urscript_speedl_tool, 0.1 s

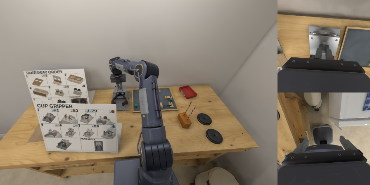R 406 433 -90, 0 100 0, 11 0 -99, 110. L -155 583 641, -1 100 0, 100 1 4, 11. Base. Head 84 45. Camera 687, 0 71 71, 100 0 0

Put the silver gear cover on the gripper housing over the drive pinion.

speedl(in_tool([0.000, 0.000, 0.000, 0.00, 0.00, 0.00]), a=5) # right
rq_move(0) # right
speedl(in_tool([0.002, -0.006, 0.004, 0.00, 0.00, 0.00]), a=5) # left
rq_move(254) # left
set_base([0.000, 0.000, 0.00])
set_head([0.00, 0.00])
